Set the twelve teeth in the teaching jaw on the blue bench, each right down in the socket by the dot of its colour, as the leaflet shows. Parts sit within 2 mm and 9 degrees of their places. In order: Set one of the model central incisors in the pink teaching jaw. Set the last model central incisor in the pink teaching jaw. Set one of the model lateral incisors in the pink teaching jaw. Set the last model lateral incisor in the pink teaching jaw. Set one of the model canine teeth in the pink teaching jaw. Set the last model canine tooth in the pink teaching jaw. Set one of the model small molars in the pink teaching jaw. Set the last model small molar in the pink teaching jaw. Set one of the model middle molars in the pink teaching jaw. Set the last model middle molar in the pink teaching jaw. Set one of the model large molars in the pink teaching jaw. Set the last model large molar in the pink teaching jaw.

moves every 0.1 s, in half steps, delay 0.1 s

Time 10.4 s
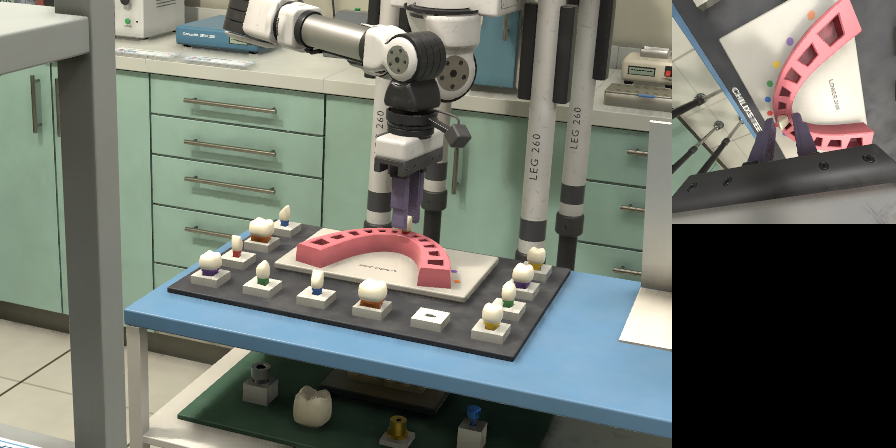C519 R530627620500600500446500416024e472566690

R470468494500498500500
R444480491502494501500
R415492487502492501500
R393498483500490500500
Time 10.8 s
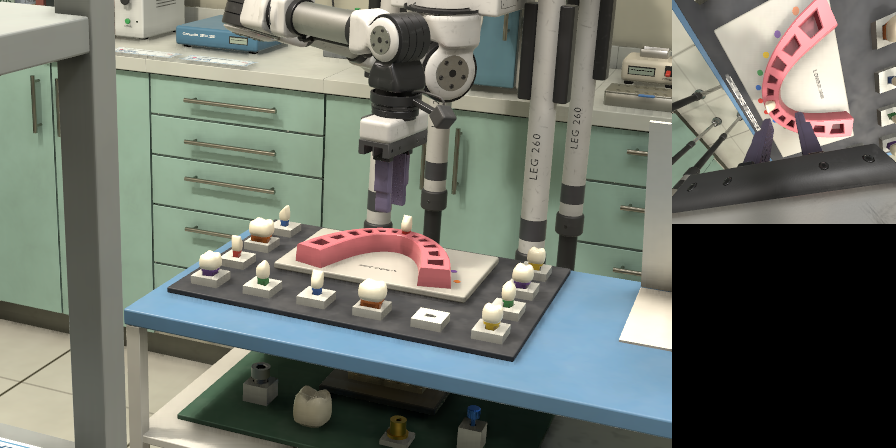C519 R522621618500600500448500414032e472564692

R378500481500490500500
R373502478500490500500
R373506478500488500500
R375512479500488500500
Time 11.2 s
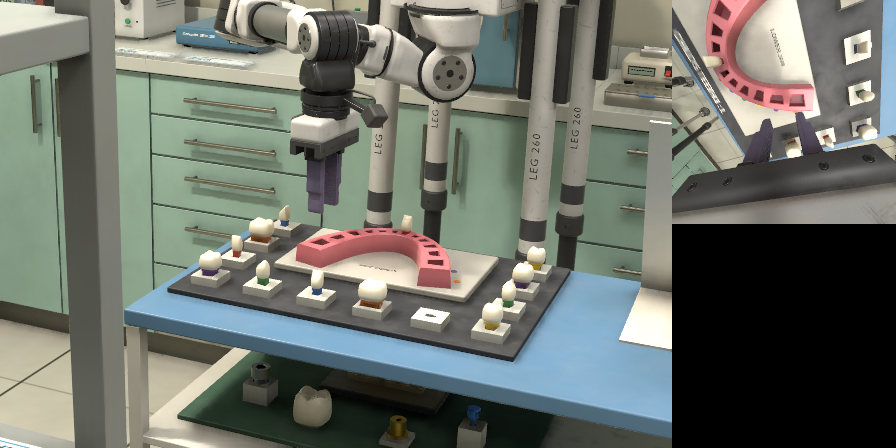C519 R498621614500600500454501411032e468568698

R386518482500490500500
R405522485501492503500
R435520488501494503500
R461516492
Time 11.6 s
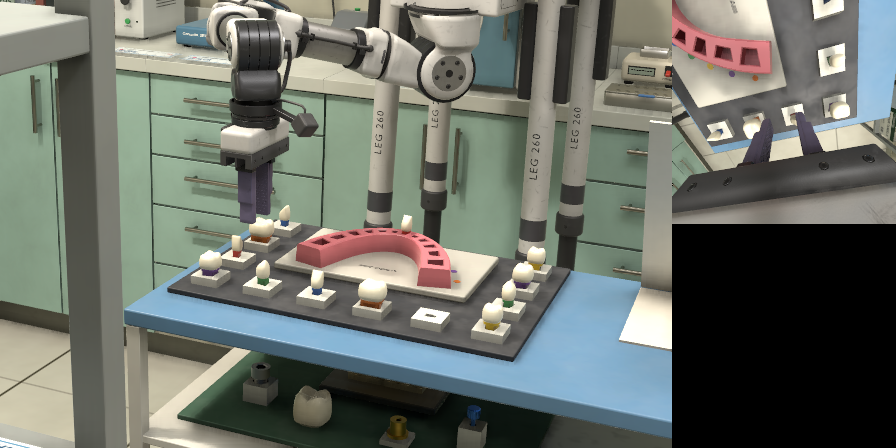C519 R475625610500600501461501408032e466572699

R482508496
hold
hold
hold
R501514498
